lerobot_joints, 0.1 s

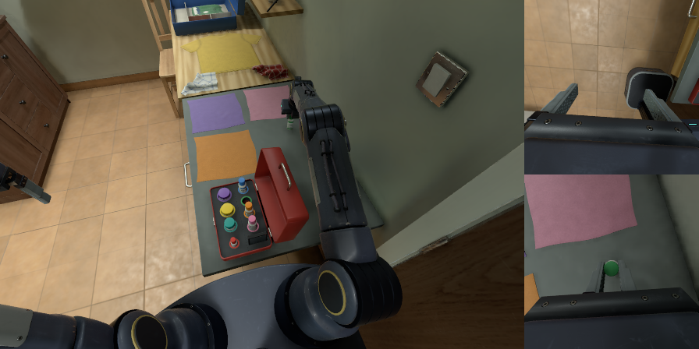R joints 4 73 -30 35 12 43 -3, 768 -351 857, 44 -10 -89, -22 -98 0, 21. L joints 21 14 -6 82 -17 75 -23, 419 459 1073, 0 0 -100, 0 -100 0, 110. Torso joints 530. Base. Head -15 55. Camera 43 -18 1533, 55 -15 -82, -26 -97 0
{"right_j1.pos": 3.7, "right_j2.pos": 73.5, "right_j3.pos": -30.1, "right_j4.pos": 34.6, "right_j5.pos": 11.5, "right_j6.pos": 43.0, "right_j7.pos": -3.5, "right_grip.pos": 20, "left_j1.pos": 20.5, "left_j2.pos": 14.4, "left_j3.pos": -6.0, "left_j4.pos": 82.2, "left_j5.pos": -16.9, "left_j6.pos": 75.0, "left_j7.pos": -23.0, "left_grip.pos": 100, "t1.pos": 530.0, "forward.pos": 0.0, "left.pos": 0.0, "turn_left.pos": 0.0, "pan.pos": -15.1, "tilt.pos": 55.1}

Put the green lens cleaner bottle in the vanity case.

{"right_j1.pos": 3.6, "right_j2.pos": 73.4, "right_j3.pos": -30.1, "right_j4.pos": 34.8, "right_j5.pos": 11.5, "right_j6.pos": 42.9, "right_j7.pos": -3.4, "right_grip.pos": 0, "left_j1.pos": 20.5, "left_j2.pos": 14.4, "left_j3.pos": -6.0, "left_j4.pos": 82.2, "left_j5.pos": -16.9, "left_j6.pos": 75.0, "left_j7.pos": -23.1, "left_grip.pos": 100, "t1.pos": 530.0, "forward.pos": 0.2, "left.pos": 0.0, "turn_left.pos": 0.0, "pan.pos": -15.1, "tilt.pos": 55.1}
